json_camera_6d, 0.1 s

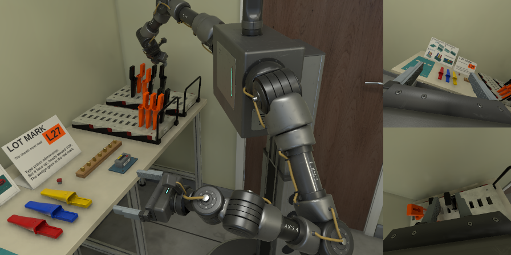R -173 -375 1959, 19 24 95, 91 32 -27, 39. L -150 157 834, -92 -8 37, 34 -60 72, 110. Base. Camera 871, -4 -87 -49
{"right": {"position": [-0.173, -0.375, 1.959], "rotation": [0.371, -0.915, 0.160, 0.908, 0.322, -0.268], "gripper": 0.039}, "left": {"position": [-0.150, 0.157, 0.834], "rotation": [-0.165, -0.793, -0.587, 0.344, -0.604, 0.719], "gripper": 0.110}, "base": [0.000, 0.000, 0.000]}

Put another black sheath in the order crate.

{"right": {"position": [-0.172, -0.362, 1.974], "rotation": [0.371, -0.915, 0.160, 0.908, 0.321, -0.268], "gripper": 0.039}, "left": {"position": [-0.150, 0.157, 0.834], "rotation": [-0.165, -0.793, -0.587, 0.344, -0.604, 0.719], "gripper": 0.110}, "base": [0.000, 0.000, 0.000]}
